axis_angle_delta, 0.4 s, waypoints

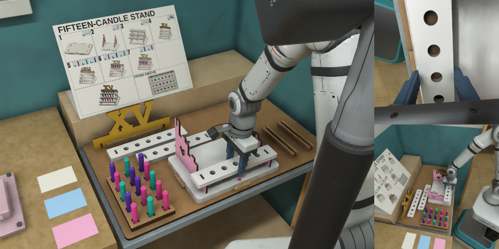R 420 123 873, 1 1 -100, 92 40 2, 49. Base. Camera -337 339 1609, 79 -7 -61, -8 -100 1

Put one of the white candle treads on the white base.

position: 0.0 0.0 -0.3; rotation: 0.64 -0.77 0.01 0.4; gripper: 6.4
